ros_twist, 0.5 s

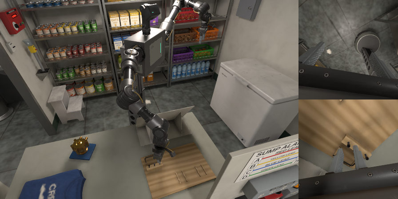R 456 -601 100, -1 0 -100, 10 -99 0, 24. L 372 518 482, 0 0 -100, 0 -100 0, 110. Base. Camera 682 -1090 1023, -39 67 -63, 88 48 -4

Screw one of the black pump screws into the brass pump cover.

right_twist: {linear: {x: -0.001, y: -0.001, z: -0.044}, angular: {x: 0.00, y: 0.00, z: 0.00}}
right_gripper: {position: 0.024}
left_twist: {linear: {x: 0.000, y: 0.000, z: 0.000}, angular: {x: 0.00, y: 0.00, z: 0.00}}
left_gripper: {position: 0.110}
cmd_vel: {linear: {x: 0.000, y: 0.000}, angular: {z: 0.000}}
